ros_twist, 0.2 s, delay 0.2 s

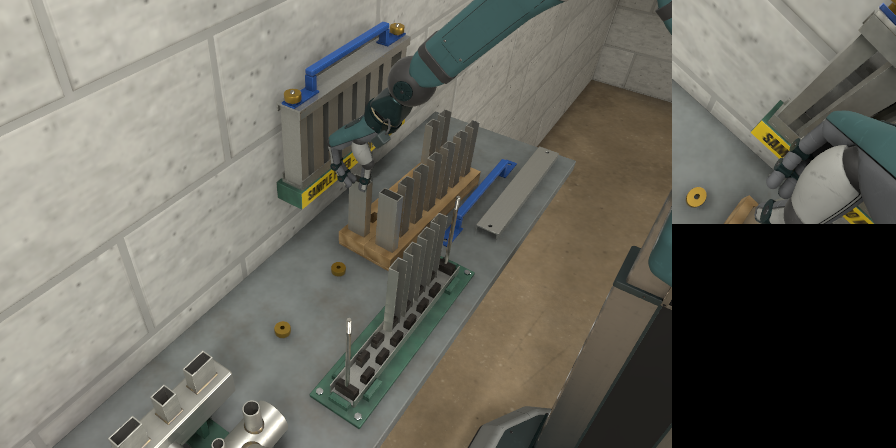R 149 -595 199, 4 11 -99, 5 -99 -11, 12, tips 15 23 125, 21 50 122, 4 50 121. Base. Camera 835 -130 844, -60 -44 -67, -59 81 0

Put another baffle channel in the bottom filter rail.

twist: {linear: {x: 0.000, y: 0.000, z: 0.000}, angular: {x: 0.00, y: 0.00, z: 0.00}}
gripper: {position: 0.012}
thumb: {thumb_x: 0.000, thumb_y: 0.000, thumb_z: 0.000}
index: {index_x: 0.000, index_y: 0.000, index_z: 0.000}
middle: {middle_x: 0.000, middle_y: 0.000, middle_z: 0.000}
cmd_vel: {linear: {x: -0.283, y: 0.000}, angular: {z: 0.00}}
